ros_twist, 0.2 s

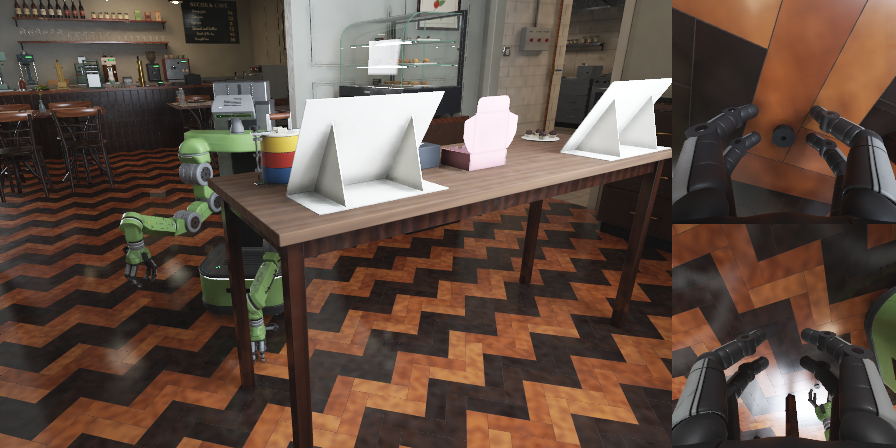R 450 -335 336, 1 0 -100, -89 46 -1, 38, tips 18 -27 147, 18 27 146, -18 27 146, -18 -27 146. L 496 135 21, 0 0 -100, 99 14 0, 56, tips 18 36 147, 18 -36 146, -18 -36 147, -18 36 146. Base. Camera 2009 568 1160, -94 -6 -34, -6 100 -2

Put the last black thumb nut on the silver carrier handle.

right_twist: {linear: {x: 0.000, y: 0.000, z: 0.000}, angular: {x: 0.00, y: 0.00, z: 0.00}}
right_gripper: {position: 0.038}
right_thumb: {thumb_x: 0.000, thumb_y: 0.000, thumb_z: 0.000}
right_index: {index_x: 0.000, index_y: 0.000, index_z: 0.000}
right_middle: {middle_x: 0.000, middle_y: 0.000, middle_z: 0.000}
right_ring: {ring_x: 0.000, ring_y: 0.000, ring_z: 0.000}
left_twist: {linear: {x: 0.000, y: -0.003, z: -0.019}, angular: {x: 0.00, y: 0.00, z: 0.00}}
left_gripper: {position: 0.048}
left_thumb: {thumb_x: 0.000, thumb_y: -0.013, thumb_z: 0.001}
left_index: {index_x: 0.000, index_y: 0.005, index_z: 0.001}
left_middle: {middle_x: 0.000, middle_y: 0.005, middle_z: 0.001}
left_ring: {ring_x: 0.000, ring_y: -0.005, ring_z: 0.001}
cmd_vel: {linear: {x: 0.000, y: 0.000}, angular: {z: 0.00}}
